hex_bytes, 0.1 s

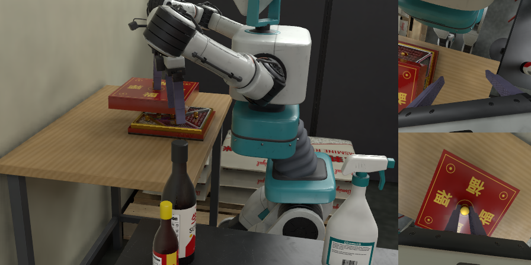R -129 423 1551, -4 100 0, -14 0 99, 25. L -52 419 1262, 9 100 2, 21 0 -98, 128. Base. Camera 562, 1 36 93, 100 -3 0

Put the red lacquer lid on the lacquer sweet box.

78C7D87FC800800800FFF800800800800800800000800800800
